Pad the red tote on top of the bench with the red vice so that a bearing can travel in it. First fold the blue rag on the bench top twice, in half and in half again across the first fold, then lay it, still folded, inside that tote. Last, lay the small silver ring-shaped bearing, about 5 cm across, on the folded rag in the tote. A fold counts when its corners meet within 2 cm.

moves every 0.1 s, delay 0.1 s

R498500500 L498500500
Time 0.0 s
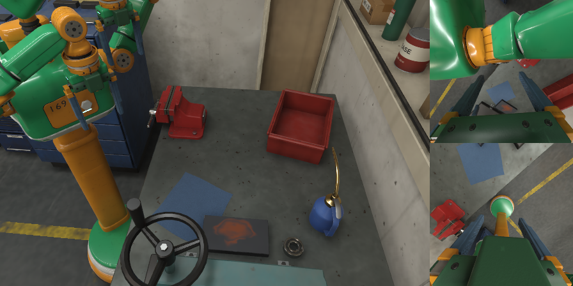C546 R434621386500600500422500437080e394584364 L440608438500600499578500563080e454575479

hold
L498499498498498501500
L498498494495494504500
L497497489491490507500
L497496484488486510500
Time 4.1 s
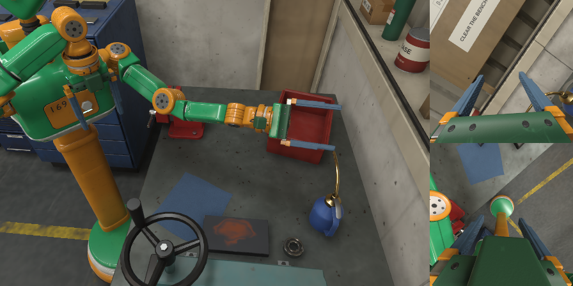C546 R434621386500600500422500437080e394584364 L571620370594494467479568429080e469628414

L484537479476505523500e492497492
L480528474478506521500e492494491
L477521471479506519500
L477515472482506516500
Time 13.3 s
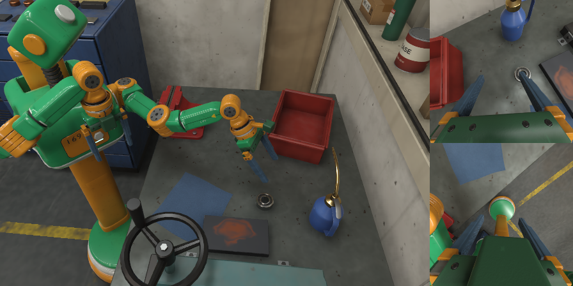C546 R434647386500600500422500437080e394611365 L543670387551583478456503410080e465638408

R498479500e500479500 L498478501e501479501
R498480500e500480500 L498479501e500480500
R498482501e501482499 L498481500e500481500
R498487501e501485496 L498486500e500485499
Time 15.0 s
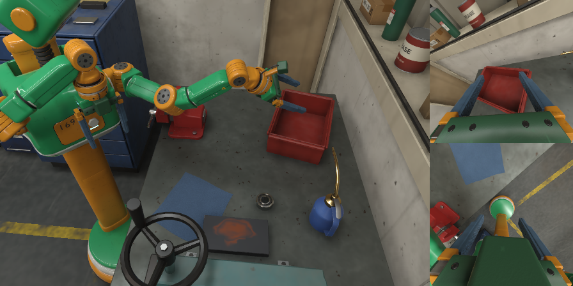C546 R434637386500600500422500437080e394600364 L568619436586531540527540412080e474626418

L472334524548490439500e518505527
L465361473557501451500e518508532
L474408435561508468500e516509534
L493462421560509486500e514508533
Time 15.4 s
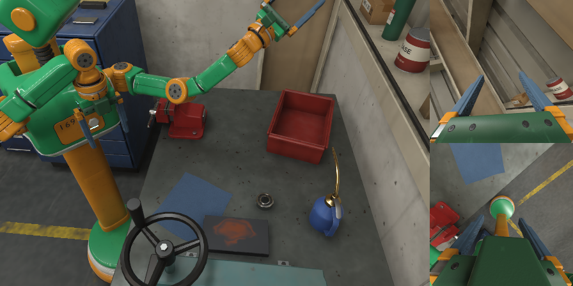C546 R433637386500600500422500437080e394600364 L559555442568435535572548450080e480626429

L511505428554507501500
L521530450543502510500
L522536471532499512500
L515529487520498510500e503503514
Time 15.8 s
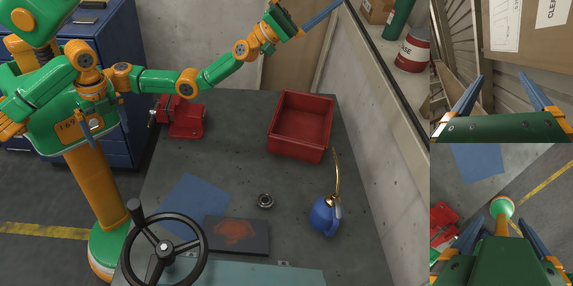C546 R434637386500600500422500437080e394600364 L565557416571432481567573488080e483628439

R497500500 L506516495510499506500e502501510
L500505499
L497500500501500501500
L497499500
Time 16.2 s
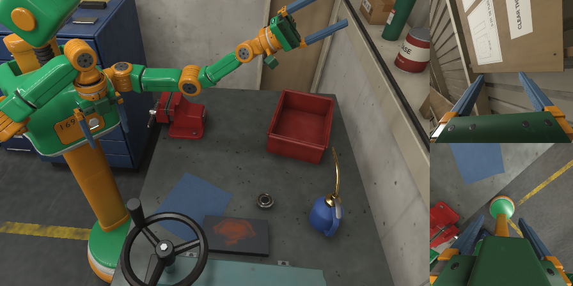C546 R434637386500600500422500437080e394600364 L569563414576440473562579499080e484629441

hold
L497499500501499499500
L495497503504496497500
L493493506510490492500
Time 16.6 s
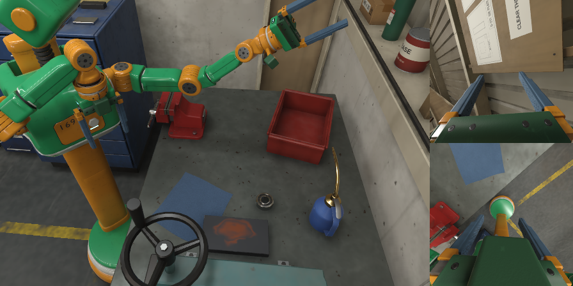C546 R434637386500600500422500437080e394600364 L569562414576440473562578502080e484629441

L490487508518483486500
L485483507526476481500
L480482503534470475500
L475484495542466470500
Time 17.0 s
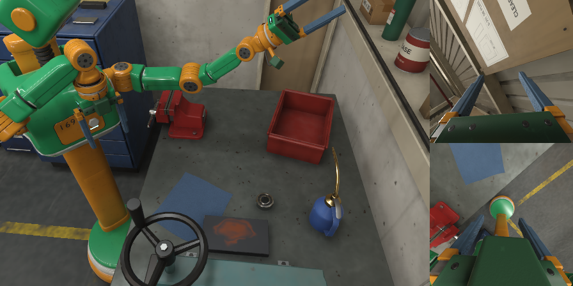C546 R434637386500600500422500437080e394600364 L565557417569432475571556543080e484628445

L473490485548463466500
L473502473554463462500e500498513
L477521463562464460500e499499516
L487547457567466461500
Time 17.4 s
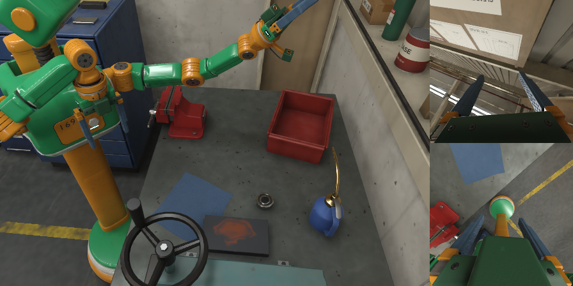C546 R434637386500600500422500437080e394600364 L555555408550427453537470588080e484627452

L499572463571470462500
L510595475575475465500
L520612497576480470500
L524620523575485477500
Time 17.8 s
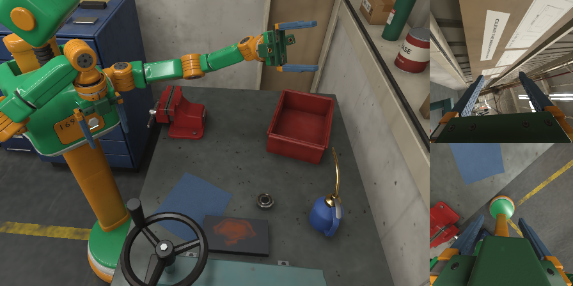C546 R434637386500600500422500437080e394600364 L557588395550473418471405514080e483627461

L524619547573488484500
L519608566567491491500
L512593576560493497500
L504573577551495501500
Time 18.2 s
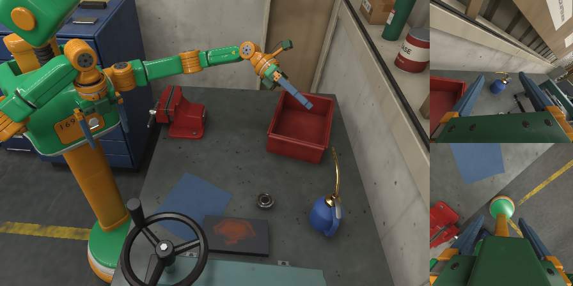C546 R434637386500600500422500437080e394600364 L568638416565541436458449425080e481628469

L499553569541496503500
L496535555531497503500
L495520536519498503500
L496509517510499502500
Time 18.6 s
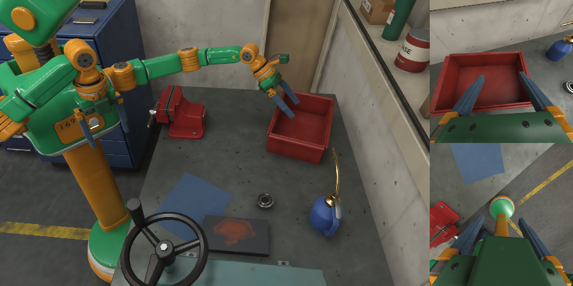C546 R434637386500600500422500437080e394600364 L568658441566568468462493408080e480629472

L497501504
hold
hold
hold
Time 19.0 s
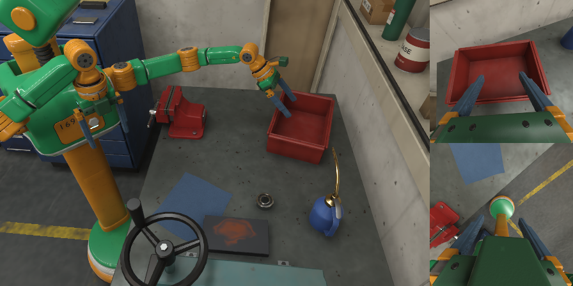C546 R434637386500600500422500437080e394600364 L568661446565572475463500407080e480629472

hold
hold
L496499499
hold
L497499500
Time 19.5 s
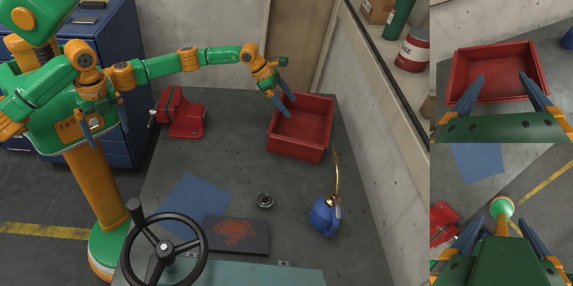C546 R434637386500600500422500437080e394600364 L567660446565572475463500407080e480629473

hold
hold
L498510499500499501500
L497521499501499503500
L497528499501500503500
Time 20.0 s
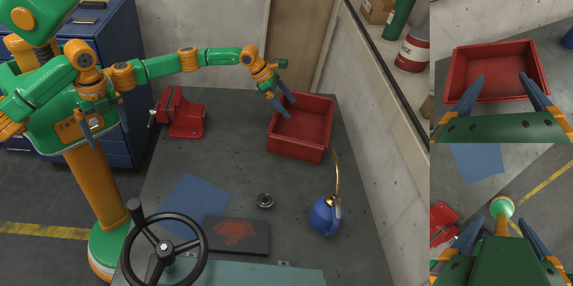C546 R433637386500600500422500437080e394600364 L567665445563573476464500407080e480630472

L496527499501500503500
L491519501
L486510504
L480504507500500502500
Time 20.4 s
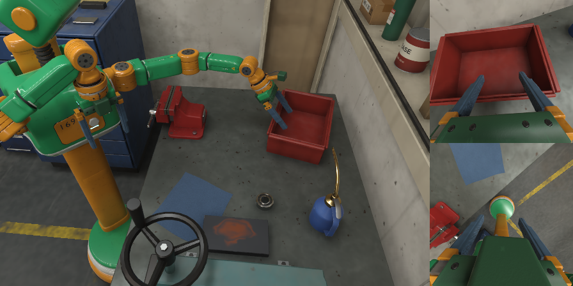C546 R434637386500600500422500437080e394600364 L565674446562575477464500407080e479631475

L475501508501500503500
L468500510502500504500
L463500513502500506500
L460500515502500507500
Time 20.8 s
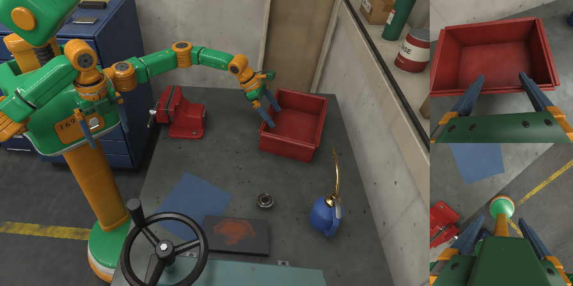C546 R434637386500600500422500437080e394600364 L553674450558579479465500406080e472630485

L460501515502500507500
L460501515502500507500e481501519
L461501514501500507500
L465501512501500507500
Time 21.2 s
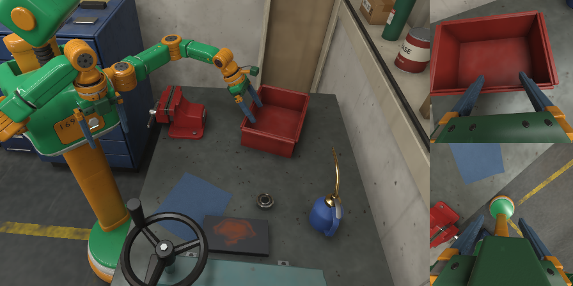C546 R433637386500600500422500437080e394600364 L537674456551584481465500406080e462629494

L471501511502500506500
L482501506
L493500502
hold
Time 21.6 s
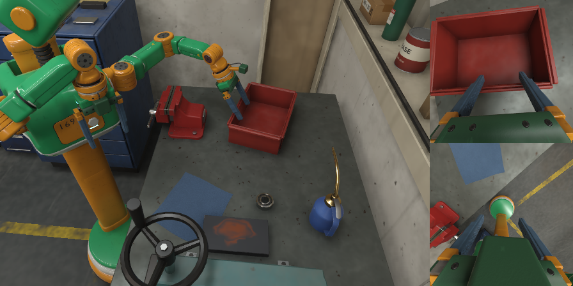C546 R433637386500600500422500437080e394600364 L529674459547586483465500406080e458629497

L499500500
hold
hold
R502506496502505500472e500500499 L504488498500500500472
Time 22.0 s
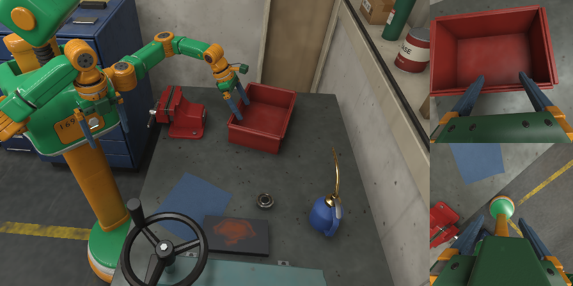C546 R434637386500600500422500437080e394600364 L529675459547587482465500406080e458629497

R508512492504512501500e500501499 L509477494
R513517487505517502500e502504499 L510470485501496503500
R516521485506521501500e504508497 L507468476502492507500
R517523484507522501500e506512495 L496476464501484512500
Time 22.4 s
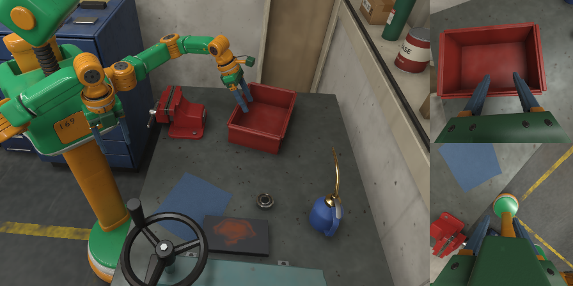C546 R438643383498600506412501453052e394601363 L533665455544589485468500405052e464628493

R517523484508523501500 L483485453500476515500
R517522484507523501500 L473495448499470516500
R517523485507523501500 L467502445497466517500
R517523486507522502500 L465506445496466518500
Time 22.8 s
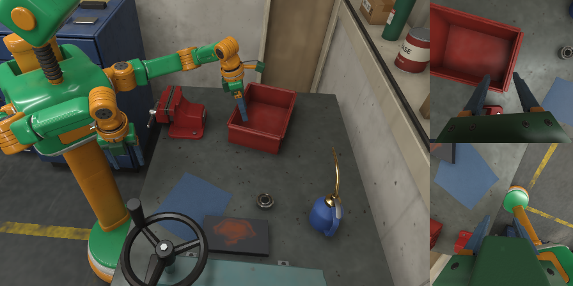C546 R447654375500598520401502489052e398609361 L524660432522597498511495401052e482629467

R517524487507523501500 L464508444496466518500e508486454
R518525487506523499500 L465511447496468516500e503486463
R518525487507522497500 L465514449496469514500e500490469
R517526487507522496500 L467519453495473510500e500497477
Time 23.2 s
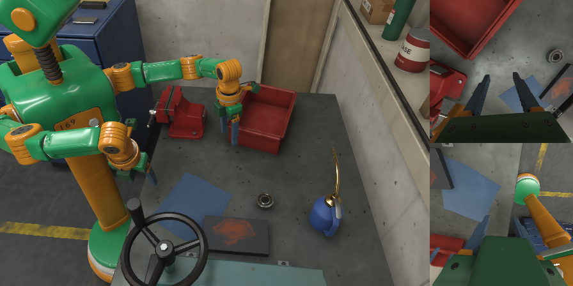C546 R455665369507595530403500523052e402617361 L509665409498600498556499417052e484624450

R517526487506522496500 L469523457494477506500e500504486
R517526488506521496500 L470526460493479505500e501511488
R517525489507521496500 L472527462493480505500
R514522491506518497500 L476523468494483504500
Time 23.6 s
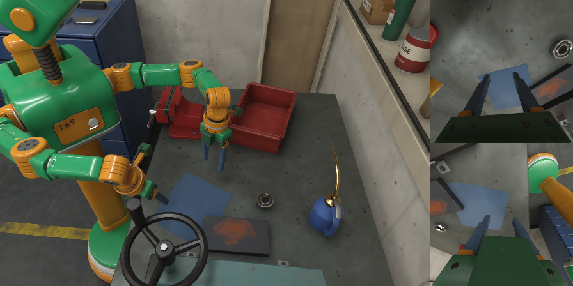C546 R463676363522591535414500552052e402625359 L497676391493599490580500440052e484627444

R510516493504513497500 L482517476496487503500
R504508496501507498500 L489509487497493502500
R500503499500503499500
R498500501
